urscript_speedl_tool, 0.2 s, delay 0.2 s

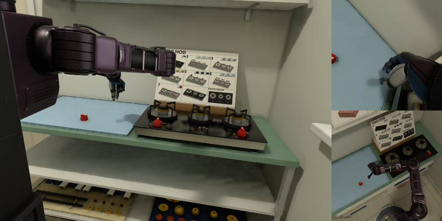R -228 289 983, 1 100 -1, 5 1 100, 19, tips 12 24 104, 20 55 105, 6 55 105, -8 34 55, -18 33 50. Base. Camera 417, 2 33 94, 100 -6 0

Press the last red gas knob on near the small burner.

speedl(in_tool([0.187, -0.002, 0.070, 0.00, 0.00, -0.06]), a=5)
rq_move(194)
set_thumb([0.000, 0.000, 0.000])
set_index([0.000, 0.000, 0.000])
set_middle([0.000, 0.000, 0.000])
set_ring([0.000, 0.000, 0.000])
set_little([0.000, 0.000, 0.000])
set_base([0.000, 0.000, 0.00])
